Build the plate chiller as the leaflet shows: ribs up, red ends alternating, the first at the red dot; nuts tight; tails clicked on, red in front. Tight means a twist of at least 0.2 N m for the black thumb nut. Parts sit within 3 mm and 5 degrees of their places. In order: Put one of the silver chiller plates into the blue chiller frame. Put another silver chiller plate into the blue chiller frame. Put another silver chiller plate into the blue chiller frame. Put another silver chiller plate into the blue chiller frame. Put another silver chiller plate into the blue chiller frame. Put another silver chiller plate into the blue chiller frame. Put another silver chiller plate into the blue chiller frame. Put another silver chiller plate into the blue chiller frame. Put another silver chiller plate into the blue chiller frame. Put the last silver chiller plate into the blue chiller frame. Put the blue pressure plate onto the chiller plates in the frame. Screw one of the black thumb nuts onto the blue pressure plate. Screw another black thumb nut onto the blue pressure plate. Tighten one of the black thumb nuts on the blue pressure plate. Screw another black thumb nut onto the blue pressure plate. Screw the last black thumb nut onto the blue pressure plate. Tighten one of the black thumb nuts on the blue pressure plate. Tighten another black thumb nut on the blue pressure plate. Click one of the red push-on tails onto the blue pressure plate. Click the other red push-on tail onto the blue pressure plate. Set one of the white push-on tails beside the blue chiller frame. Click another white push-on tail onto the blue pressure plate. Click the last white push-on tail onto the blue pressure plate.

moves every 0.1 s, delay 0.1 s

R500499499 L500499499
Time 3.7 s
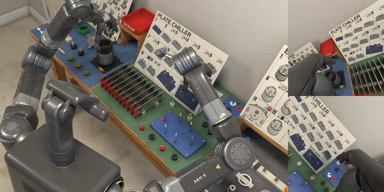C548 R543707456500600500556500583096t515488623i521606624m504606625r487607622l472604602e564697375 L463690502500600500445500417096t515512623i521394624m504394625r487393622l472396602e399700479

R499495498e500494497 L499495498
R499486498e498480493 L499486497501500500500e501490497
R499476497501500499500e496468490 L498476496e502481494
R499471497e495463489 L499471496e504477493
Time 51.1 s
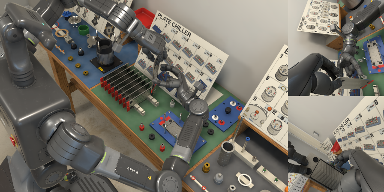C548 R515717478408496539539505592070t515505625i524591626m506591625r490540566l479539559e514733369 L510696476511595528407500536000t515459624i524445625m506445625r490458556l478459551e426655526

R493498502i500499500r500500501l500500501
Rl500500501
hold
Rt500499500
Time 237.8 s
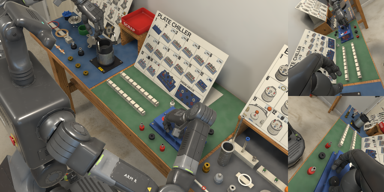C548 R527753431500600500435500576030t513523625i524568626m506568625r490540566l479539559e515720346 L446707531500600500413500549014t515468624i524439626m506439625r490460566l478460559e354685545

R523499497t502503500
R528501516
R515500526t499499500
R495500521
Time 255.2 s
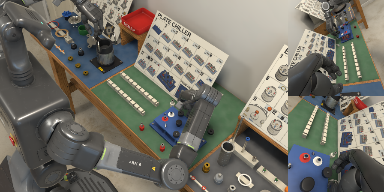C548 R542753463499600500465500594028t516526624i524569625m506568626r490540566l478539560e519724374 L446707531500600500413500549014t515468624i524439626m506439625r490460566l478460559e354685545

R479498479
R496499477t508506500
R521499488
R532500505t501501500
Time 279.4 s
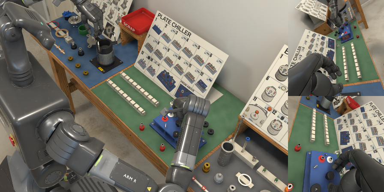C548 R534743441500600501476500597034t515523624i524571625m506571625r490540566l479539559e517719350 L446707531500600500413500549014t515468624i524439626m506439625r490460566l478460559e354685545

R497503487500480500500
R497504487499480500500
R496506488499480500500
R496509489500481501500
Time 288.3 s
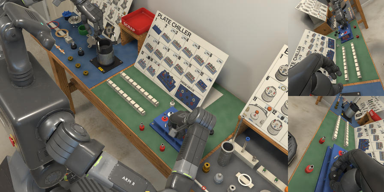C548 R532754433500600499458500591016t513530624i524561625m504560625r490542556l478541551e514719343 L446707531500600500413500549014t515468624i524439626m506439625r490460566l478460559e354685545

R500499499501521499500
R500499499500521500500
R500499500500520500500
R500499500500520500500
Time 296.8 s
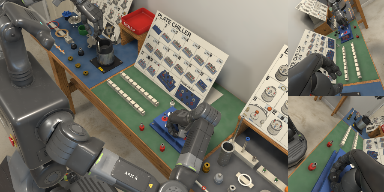C548 R531754433499600500433499574015t509528623i523558625m507559626r490541557l478541552e517718350 L446707531500600500413500549014t515468624i524439626m506439625r490460566l478460559e354685545

R502499500500507499500
R502499500500507500500
R502499500500507500500t513531488m501484492r499502499
R502499500501508500500
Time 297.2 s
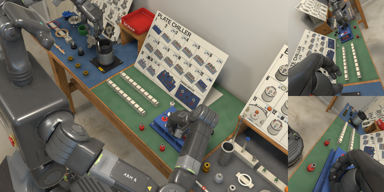C548 R531754433499600500440499580015t512528624i523558626m504558625r490542556l478542551e517717348 L446707531500600500413500549014t515468624i524439626m506439625r490460566l478460559e354685545

R501499500500508499500
R501499500500508499500
R501500499500507500500
R501500499500507500500
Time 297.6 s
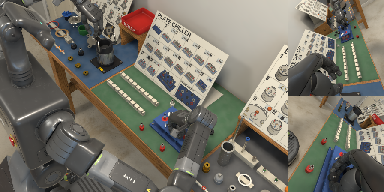C548 R531754433500600501448499585016t513528624i524558626m506558625r490543555l478542551e516717345 L446707531500600500413500549014t515468624i524439626m506439625r490460566l478460559e354685545

R501500499500508500500
R501499499500508500500
R501499499500507500500
R501499499500507499500
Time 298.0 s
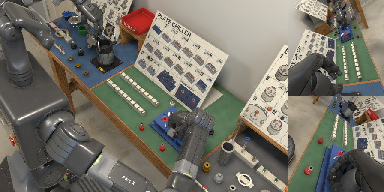C548 R531754434499600501456499590016t513528624i524558626m506558625r490543555l478542551e515716343 L446707531500600500413500549014t515468624i524439626m506439625r490460566l478460559e354685545

R501499499500508499500
R501499499500508500500
R501499499500508500500
R501499499500507500500
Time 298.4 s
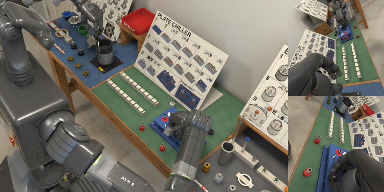C548 R531754434500600501466499594016t513528624i524558626m506558626r490543555l478542551e514716341 L446707531500600500413500549014t515468624i524439626m506439625r490460566l478460559e354685545

R500499499500498500500
R500499499500496500500
Rt512531487i496480491
hold
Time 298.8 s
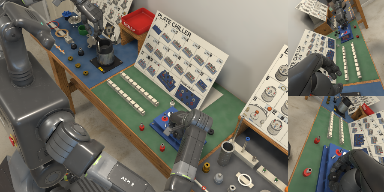C548 R531754434499600501464499593016t514528624i523559626m506558625r490543555l478542551e514716341 L446707531500600500413500549014t515468624i524439626m506439625r490460566l478460559e354685545

hold
Rt507523492i502484494m500490495
R499499499t501507499i503494499m500498499
Rt498500500i502500500m500502500
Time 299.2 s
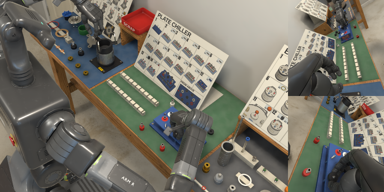C548 R532754434500600501464499593017t516527624i521560626m506557625r490543555l478542551e514716342 L446707531500600500413500549014t515468624i524439626m506439625r490460566l478460559e354685545

Rt498499500i500501500m500502500
Rt499499499i500501499m500503500
Rt500498499i500501499m500503500
Rt500495500i500507500m500509500r500499502l500499501
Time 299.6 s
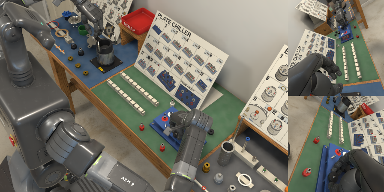C548 R531754434500600501464499593022t514525624i521563626m506561625r490543555l478542551e514716342 L446707531500600500413500549014t515468624i524439626m506439625r490460566l478460559e354685545

Rt501492500i501513499m500513499r500498504l500498504
Rt501495501i502510500m500510500r501496505l501497504
Rt501499500r500498506l501499505
Rt501502500i502500500
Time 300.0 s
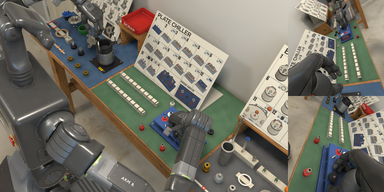C548 R531754434499600501464499593040t514518624i522574625m506573625r490540561l478539555e514716342 L446707531500600500413500549014t515468624i524439626m506439625r490460566l478460559e354685545

Rm501500500l501500502
Rr500500502l500500502
Rr500500502
R499496500r500500502l500500502
R500484500r500500502
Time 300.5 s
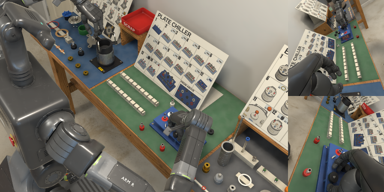C548 R531753434499600501464499593037t515520624i523573625m507573625r490540565l478539558e514716342 L446707531500600500413500549014t515468624i524439626m506439625r490460566l478460559e354685545

R502474501500502500500
R510474506500508500500
R518482512500514500500
R524490516500518500500
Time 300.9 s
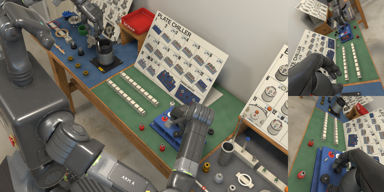C548 R535744436499600501474499597037t515520624i523573625m507573625r490540566l478539559e516714344 L446707531500600500413500549014t515468624i524439626m506439625r490460566l478460559e354685545

R526496518500520500500
R526499518500520500500
R527499518500520499500
R527499517500520499500
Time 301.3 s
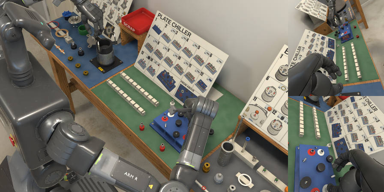C548 R546743444499600500503500600037t515520624i523573625m507573625r490540566l478539559e519715351 L446707531500600500413500549014t515468624i524439626m506439625r490460566l478460559e354685545

R527499518500520499500
R527499518500521500500
R527499518500521499500
R526500517500520499500
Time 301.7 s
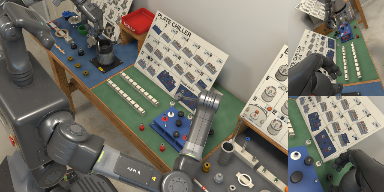C548 R558743451499600500532500595037t515520624i523573625m507573625r490540566l478539559e521716360 L446707531500600500413500549014t515468624i524439626m506439625r490460566l478460559e354685545

R524506516500518499500
R516521511500513499500
R507534506500507499500
R501532501
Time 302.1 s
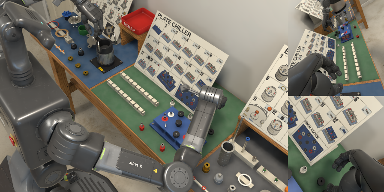C548 R565751457499600500549500587037t515520624i523573625m507573625r490540566l478539559e521719367 L446707531500600500413500549014t515468624i524439626m506439625r490460566l478460559e354685545

R500520499500501500500
R499510499e499501498
R498506499
hold
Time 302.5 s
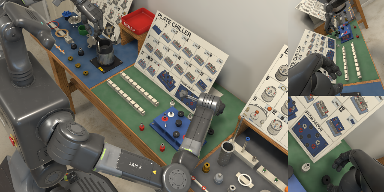C548 R565758457499600500550500586037t515520624i523573625m507573625r490540566l478539559e520720366 L446707531500600500413500549014t515468624i524439626m506439625r490460566l478460559e354685545

hold
hold
R500508498500500499500
R501516498500499499500
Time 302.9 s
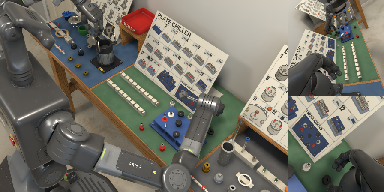C548 R565759457500600500550500587037t515520624i523573625m507573625r490540566l478539559e520721366 L446707531500600500413500549014t515468624i524439626m506439625r490460566l478460559e354685545

R500519498
R500515499
R499513499
R500509499
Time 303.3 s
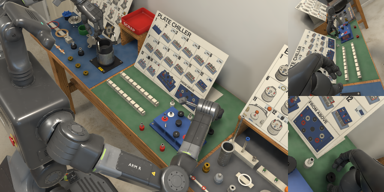C548 R565766456500600500549500587037t515520624i523573625m507573625r490540566l478539559e519724366 L446707531500600500413500549014t515468624i524439626m506439625r490460566l478460559e354685545

R500506499
R500504499
hold
hold
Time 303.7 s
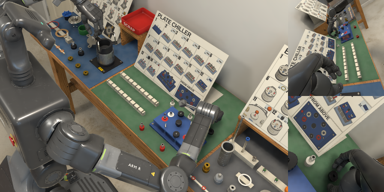C548 R566768456500600500549500587037t515520624i523573625m507573625r490540566l478539559e518724366 L446707531500600500413500549014t515468624i524439626m506439625r490460566l478460559e354685545

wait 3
Rt500504500i500496500m500495500
hold
Ri500496500m500495500
Rt500503500i500495500m500495500
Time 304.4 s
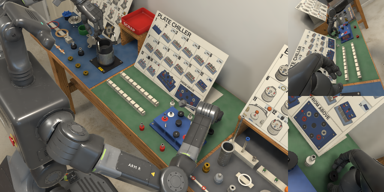C548 R566768456500600500549500587030t515524624i523570625m507568625r490540566l478539559e518724366 L446707531500600500413500549014t515468624i524439626m506439625r490460566l478460559e354685545

Rt500503500m500495500
Rt500503500i500495500m500495500
Rt500503500i500495500m500495500
Rt500504500i500495500m500495500
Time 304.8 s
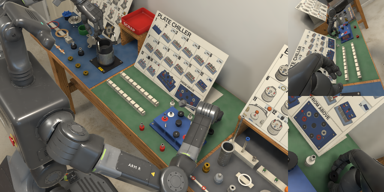C548 R566768456500600500549500587022t515526624i523564625m507563626r490540566l478539559e518724366 L446707531500600500413500549014t515468624i524439626m506439625r490460566l478460559e354685545

Rt500499500i500495500m500499500
Rt500505499i500498499m499497498
Rt501512497i499496498m499495497r500500497l501500498
Rt502519495i499494498m499493497
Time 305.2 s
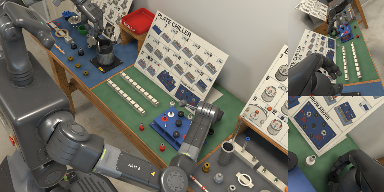C548 R566768456500600500549500587020t515526624i524562625m506561625r490540566l478539559e518724366 L446707531500600500413500549014t515468624i524439626m506439625r490460566l478460559e354685545

Ri499493498r500500497l501501497
Rt501517495i499491497m500492497r500500497
Rr500500497l501500498
Ri498490497r500500497l500500498
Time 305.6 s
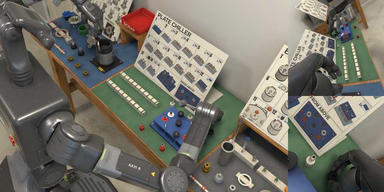C548 R566768456500600500549500587017t516529624i524562625m506560625r490540562l479540556e518724366 L446707531500600500413500549014t515468624i524439626m506439625r490460566l478460559e354685545

Rr500500497l500500498
hold
R499491499r500501497l500501498
R499477499
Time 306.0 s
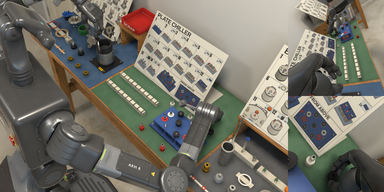C548 R566768456500600500549500587017t516529624i524562625m506560625r490540559l479540554e519724366 L446707531500600500413500549014t515468624i524439626m506439625r490460566l478460559e354685545

R500461499
R501449499r500501499l500501498
R497448499500496500500
R489455497500489500500
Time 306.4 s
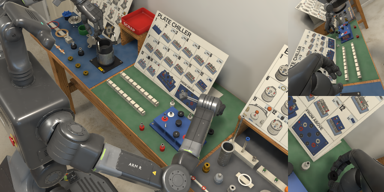C548 R566752456500600500549500587017t516529624i524562625m506560625r490541557l478541552e522718366 L446707531500600500413500549014t515468624i524439626m506439625r490460566l478460559e354685545

R483471495500484500500r500501499
R481486495500481500500
R480497495500480501500
R480499494500479501500
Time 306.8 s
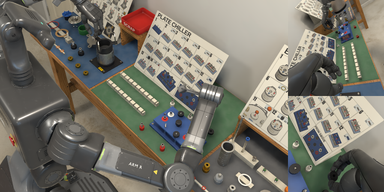C548 R559742455501600500528500596017t516529624i524562625m506560625r490542556l478542551e522715363 L446707531500600500413500549014t515468624i524439626m506439625r490460566l478460559e354685545

R480499493500480500500
R479498493500480500500
R479498493500480501500
R480498494500479501500
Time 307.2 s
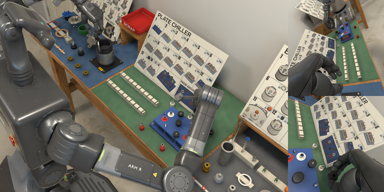C548 R551742452501600500499500600017t516529624i524562625m506560625r490542556l478542551e522716361 L446707531500600500413500549014t515468624i524439626m506439625r490460566l478460559e354685545

R481500494500480500500
R480500495500480500500e501498500
R480499494500480500500
R480498494500480501500
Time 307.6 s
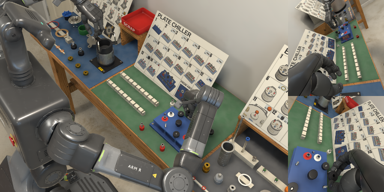C548 R543742450501600500470500595017t516529624i524562625m506560625r490542556l478542551e522715361 L446707531500600500413500549014t515468624i524439626m506439625r490460566l478460559e354685545

R480498494500479501500
R480499494500479500500
R480499493499480500500t500516496m500493498r499501500
R480500493499480500500
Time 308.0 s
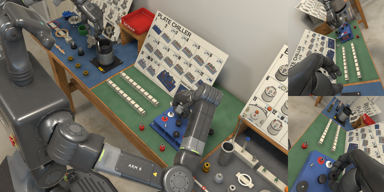C548 R535742448501600500443500582017t516529624i524562625m506560625r490542556l478542551e522716363 L446707531500600500413500549014t515468624i524439626m506439625r490460566l478460559e354685545

R480499494500480501500
R480499494500480501500
R481500495500481500500
R483502495500483500500
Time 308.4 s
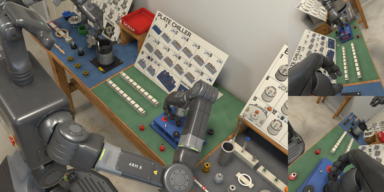C548 R526742446500600500422500562017t515529624i524562625m506560626r490543556l478542551e522717365 L446707531500600500413500549014t515468624i524439626m506439625r490460566l478460559e354685545

R487507496500487500500
R493512498
R498512499
R500507499
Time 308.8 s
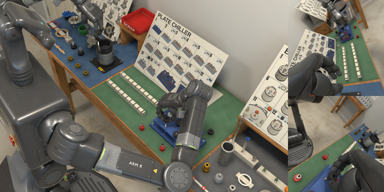C548 R522746445500600500413500550017t515529624i524562625m506560626r490543556l478542551e521719366 L446707531500600500413500549014t515468624i524439626m506439625r490460566l478460559e354685545

R500503499
hold
hold
hold
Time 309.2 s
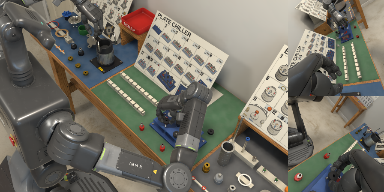C548 R522747445500600500414500550017t515529624i524562625m506560626r490543556l478542551e521719366 L446707531500600500413500549014t515468624i524439626m506439625r490460566l478460559e354685545

R499499499500500501500
R499500500500500503500
R499502500
R500502500
R499502499t502516495
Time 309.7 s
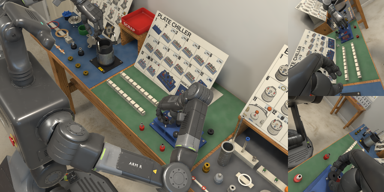C548 R522748445497600500414498550017t515529624i524562625m506560626r490543556l478542551e521720367 L446707531500600500413500549014t515468624i524439626m506439625r490460566l478460559e354685545

R499503499
R499505499
R500505500
R500505500
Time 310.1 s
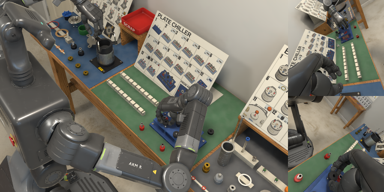C548 R522750445498600500414498550017t515529624i524562625m506560626r490543556l478542551e521720367 L446707531500600500413500549014t515468624i524439626m506439625r490460566l478460559e354685545

R500505499
R499505499
R499504499
hold
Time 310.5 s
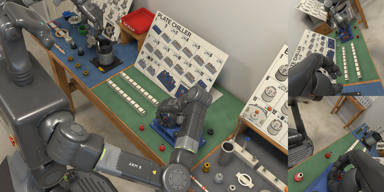C548 R522752445498600500414498550017t515529624i524562625m506560626r490543556l478542551e520721366 L446707531500600500413500549014t515468624i524439626m506439625r490460566l478460559e354685545

hold
hold
R497498495500499499500t501508498i499495499m500497499
R495498491t500501500i500499500m500499500
R494498487500499499500t500499500i500501500m500501500
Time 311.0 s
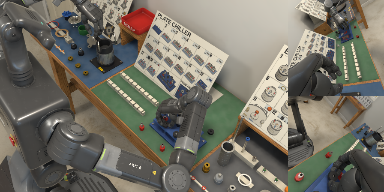C548 R522752445499600500413499550018t514528624i523562626m506561626r490543556l478542551e520721365 L446707531500600500413500549014t515468624i524439626m506439625r490460566l478460559e354685545

R494499485t502499500i500503500m500501499
R500499485t501498500i500504500m500500499
R508499490t501497500i500504500m500501499
R516499508i500504500m500502499
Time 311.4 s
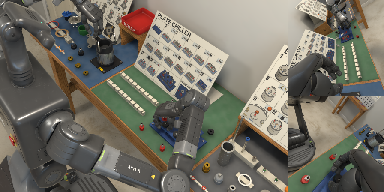C548 R520752439499600500413499549024t515526624i523564625m506566627r490543556l478542551e519721361 L445707531500600500413500549014t515468624i524439626m506439625r490460566l478460559e354685545

R518499525t500499500
R505499528m498493497e505498526
R488499517m499492497
R478499494i499496499m500498500
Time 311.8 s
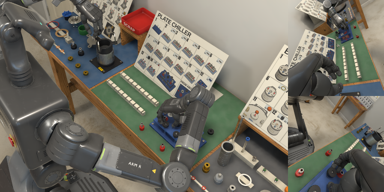C548 R523752447499600500413499549028t515525624i524569626m506566625r490543556l478542551e521720369 L446707531500600500413500549014t515468624i524439626m506439625r490460566l478460559e354685545

R479499474i500499500m500503501r500499502l500498504
R495500470t504504500
R512501480t505507499i500501500m500503500
R523500504t501503500r500500502l501499503
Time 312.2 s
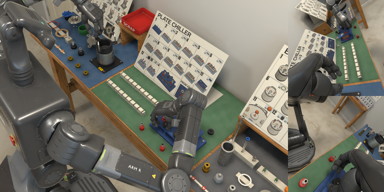C548 R519752439499600500413499549029t515524625i523568626m506568626r490542558l478540554e519720360 L446707531500600500413500549014t515468624i524439626m506439625r490460566l478460559e354685545

R519499525t500501500r501497504l501499504
R504499529m499495499
R488500519m499493499r500498503
R478500495i500497500m500498500
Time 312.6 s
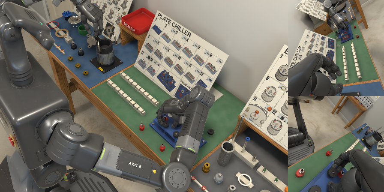C548 R523752447499600500413499549029t515526624i524569625m506569625r491539562l478539558e521721369 L446707531500600500413500549014t515468624i524439626m506439625r490460566l478460559e354685545

R480499474i500499500r500500502l500500501
R495499470m500501500
R512499482t506508499r500501501
R523500506t502502500r500501501
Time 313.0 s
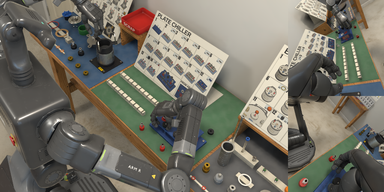C548 R519752440499600500413499549028t514525625i523568625m506568626r490539564l478539559e519721360 L446707531500600500413500549014t515468624i524439626m506439625r490460566l478460559e354685545

R521501526r500501501
R506500529t499499500r500501502
R488499518m500495499
R477499493m500499500e498500486
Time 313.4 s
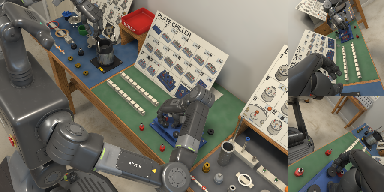C548 R524753448498600500413499549028t515525624i524569626m506568625r490540565l478539559e520722370 L446707531500600500413500549014t515468624i524439626m506439625r490460566l478460559e354685545

R479499474m500501500
R495498469t504503500
R512498480t507507500
R522499505t502503500l501500501
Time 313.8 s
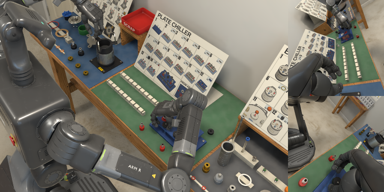C548 R519752440499600500413499549029t514524624i523568625m506568625r490541566l478539559e519720360 L446707531500600500413500549014t515468624i524439626m506439625r490460566l478460559e354685545

R520500525t500501500
R504500529t499500500
R488499517m499495499
R478498493m500499500
